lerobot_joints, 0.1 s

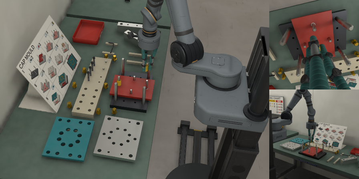R joints 4 43 23 141 -3 17 97, 383 -188 173, 1 0 -100, -50 86 -1, 19. Torso joints 875. Base. Camera 278 1133 1304, 8 -71 -70, -99 -15 4
{"j1.pos": 3.9, "j2.pos": 43.2, "j3.pos": 23.0, "j4.pos": 141.4, "j5.pos": -3.2, "j6.pos": 17.5, "j7.pos": 97.1, "grip.pos": 15, "t1.pos": 874.9, "forward.pos": 0.0, "left.pos": 0.0, "turn_left.pos": 0.0}

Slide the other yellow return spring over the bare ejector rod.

{"j1.pos": -2.6, "j2.pos": 53.0, "j3.pos": 30.3, "j4.pos": 140.9, "j5.pos": -1.3, "j6.pos": 10.3, "j7.pos": 95.6, "grip.pos": 0, "t1.pos": 874.7, "forward.pos": 0.0, "left.pos": 0.0, "turn_left.pos": 0.0}
